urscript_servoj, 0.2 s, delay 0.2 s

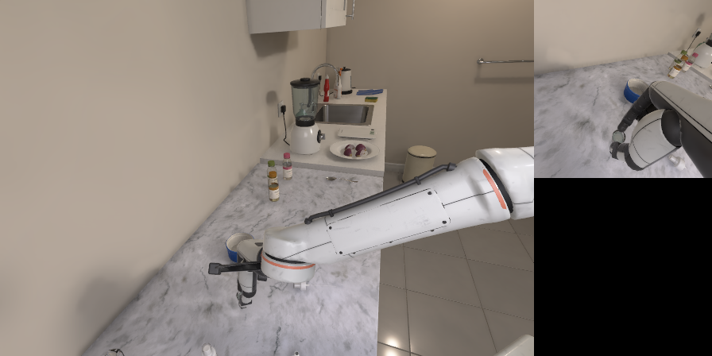R joints -55 16 104 -59 48 92, 507 474 56, 7 26 -96, 97 -23 0, 11, tips 22 42 176, 22 86 178, 10 64 89, -14 60 80, -31 59 72. Torso joints 453. Camera 72 555 612, 81 -32 -49, -40 -92 -7
servoj([-0.9537, 0.2755, 1.8169, -1.0344, 0.8353, 1.6029])
rq_move(234)
set_thumb([0.022, 0.042, 0.176])
set_index([0.022, 0.086, 0.178])
set_middle([0.010, 0.064, 0.089])
set_ring([-0.014, 0.060, 0.080])
set_little([-0.031, 0.059, 0.072])
set_torso([0.453])

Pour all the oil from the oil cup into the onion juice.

servoj([-0.8735, 0.1614, 1.8625, -0.9718, 0.8891, 1.4212])
rq_move(255)
set_thumb([0.023, 0.052, 0.174])
set_index([0.023, 0.076, 0.175])
set_ring([-0.015, 0.061, 0.079])
set_little([-0.030, 0.059, 0.073])
